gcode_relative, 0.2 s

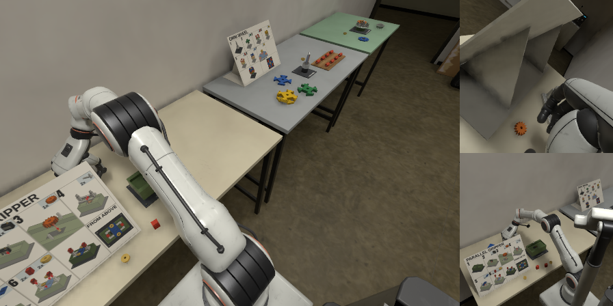R 687 106 71, -1 2 -100, -16 99 2, 31, tips 22 29 160, 23 101 159, 9 62 106, -14 57 94, -30 55 84. Base. Camera -5 98 756, 45 -50 -74, -74 -67 0

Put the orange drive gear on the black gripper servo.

G91 G1 X-5.6 Y21.8 Z-18.8 A1.0 B0.0 C1.3 S26.3
M100 (thumb) 1.2 4.7 -4.9
M100 (index) 0.0 -2.3 -1.4
